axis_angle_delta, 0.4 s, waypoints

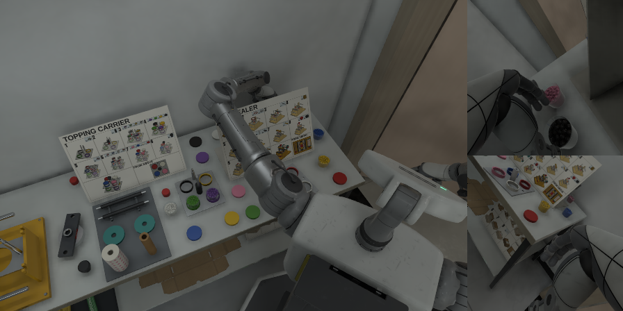R 561 -152 113, 0 0 -100, 18 98 0, 65, tips 12 10 134, 26 92 135, 7 92 135, -11 44 71. L 661 553 77, 0 0 -100, -84 55 0, 66, tips 12 -10 134, 25 -92 135, 7 -92 135, -11 -43 71. Base. Camera -347 116 1203, 50 31 -81, 52 -86 -1

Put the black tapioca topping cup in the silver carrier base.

right position: 0.0 -0.1 0.0; rotation: 0.98 -0.21 -0.01 0.2; gripper: 6.5; thumb: 0.0 0.0 0.0; index: 0.0 0.1 0.0; middle: 0.0 0.0 0.0; ring: 0.0 0.0 0.0
left position: 0.0 0.0 -0.5; rotation: 0.46 -0.25 -0.85 0.2; gripper: 6.6; thumb: 0.0 0.0 0.0; index: 0.0 0.0 0.0; middle: 0.0 0.0 0.0; ring: 0.0 0.0 -0.1
base: 0.0 0.0 -0.1
